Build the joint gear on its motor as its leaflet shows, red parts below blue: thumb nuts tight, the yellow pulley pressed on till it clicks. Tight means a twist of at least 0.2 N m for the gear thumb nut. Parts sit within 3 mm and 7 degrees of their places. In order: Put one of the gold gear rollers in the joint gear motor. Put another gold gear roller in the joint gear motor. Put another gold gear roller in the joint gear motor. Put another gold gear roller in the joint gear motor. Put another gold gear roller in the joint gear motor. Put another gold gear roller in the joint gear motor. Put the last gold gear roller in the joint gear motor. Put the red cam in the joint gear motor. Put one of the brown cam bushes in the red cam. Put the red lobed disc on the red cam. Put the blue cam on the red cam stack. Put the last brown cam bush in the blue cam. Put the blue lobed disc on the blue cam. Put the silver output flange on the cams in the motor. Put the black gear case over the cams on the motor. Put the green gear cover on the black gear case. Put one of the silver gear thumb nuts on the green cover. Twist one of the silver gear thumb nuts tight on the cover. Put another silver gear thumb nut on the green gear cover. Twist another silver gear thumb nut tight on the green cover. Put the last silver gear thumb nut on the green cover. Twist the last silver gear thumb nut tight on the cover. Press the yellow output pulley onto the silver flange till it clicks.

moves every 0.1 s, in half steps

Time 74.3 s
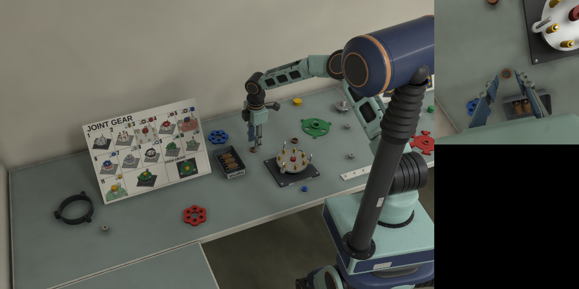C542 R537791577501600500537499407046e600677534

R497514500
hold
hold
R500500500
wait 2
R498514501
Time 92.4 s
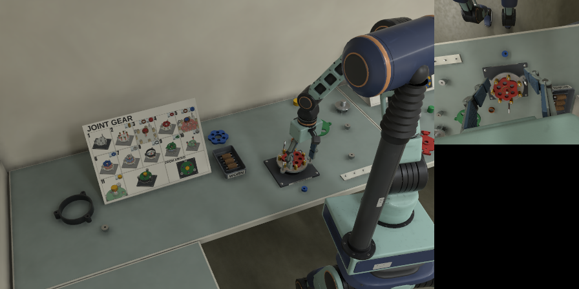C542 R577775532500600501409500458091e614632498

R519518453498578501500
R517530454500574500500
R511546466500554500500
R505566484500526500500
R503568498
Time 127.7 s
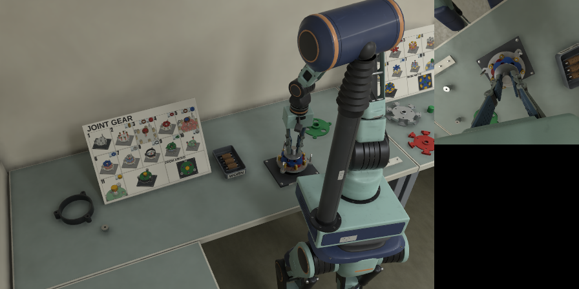C542 R571775550500600500401500487023e600629515

R500520497
R499514498
hold
hold
R500502500500500500517
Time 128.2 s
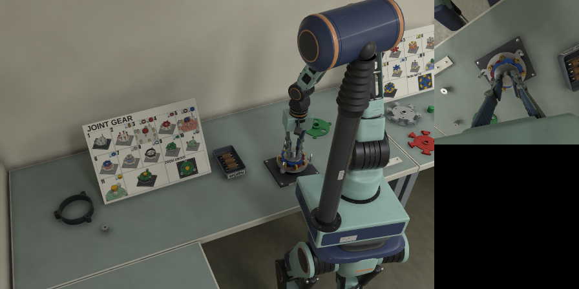C542 R571778549500600500401500487023e599630518

hold
hold
hold
R500496500
R500480500
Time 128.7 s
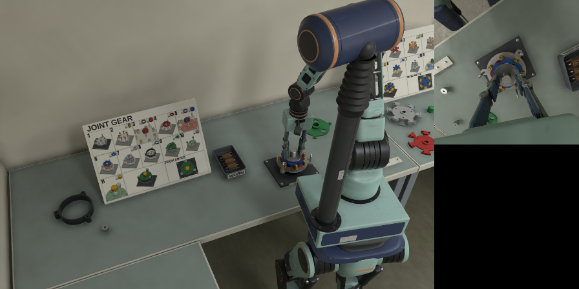C542 R571777549500600500401500487041e599630518

R500466500
R502466499
R502474499
R500486500
hold
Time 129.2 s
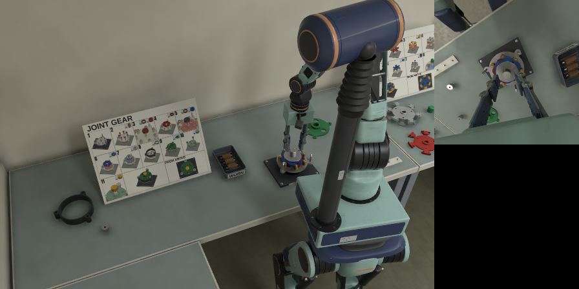C542 R572771549500600500401500487041e601627511

hold
hold
B499503500
B499508500
B498514500
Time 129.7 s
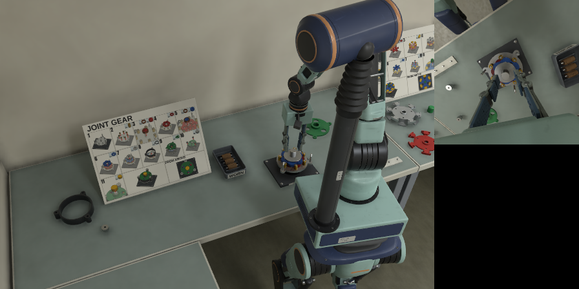C542 R570771549500600500401500487041e600627511

B498520500
B497525500
B497529500
B497533500
B497535500
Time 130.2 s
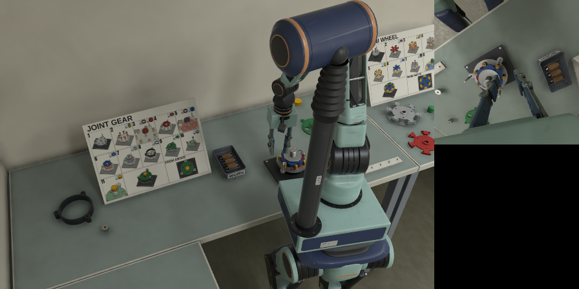C542 R555771545500600500401500487041e586627507

B496535500
B496535500
B496534500
B497533500
B497530500
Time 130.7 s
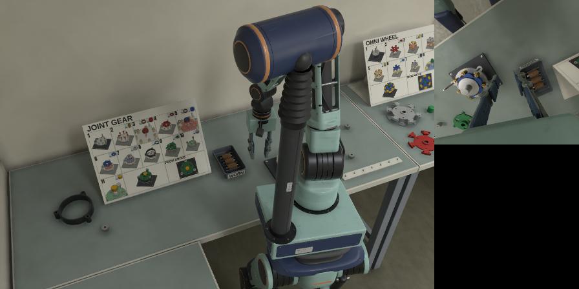C542 R537771540500600500401500487041e568627502

B497526500
B498521500
B499516500
B499510500
hold
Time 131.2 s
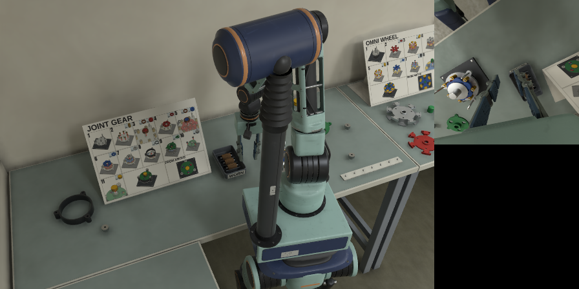C542 R528771537500600500401500487041e558627499

hold
hold
hold
hold
R480502490500494500540
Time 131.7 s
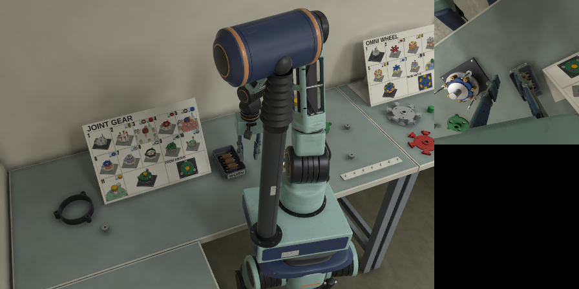C542 R528771537500600500401500486041e558627499

R456504479503486500540
R426506463506476501540
R406506451506470501540
R394508445507466502540
R390508446505464504540
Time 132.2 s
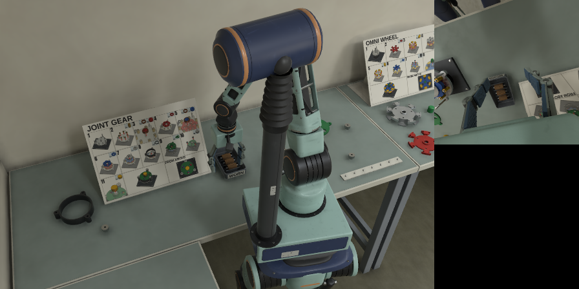C542 R505773526499600505408501462100e548628498

R389508444505464504540
R389508444506464505531
R390510443505464506500
R392508445505466506500
R391508448505466506500
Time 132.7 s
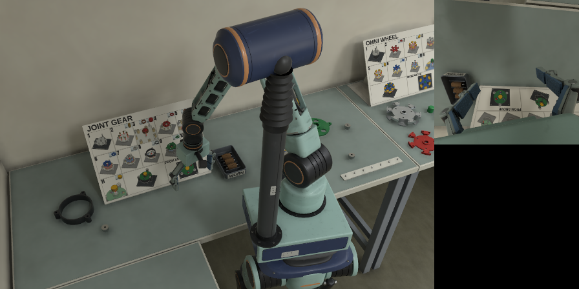C542 R475775511493599509425501433138e531632496

R392508445505464506500
R393508446502466506500e447530503
R389508444503464508500e445532504
R390508446503464508500
R390506443503464508500
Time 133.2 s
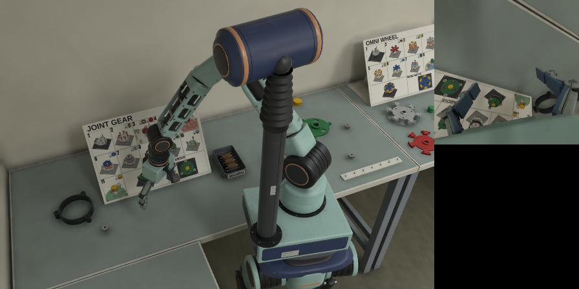C542 R446777496485599509451501413138e515641496

R393506446503466508500
R390508446502464509500
R391508450502464509500
R389508457502464509500
R387508471500462510500
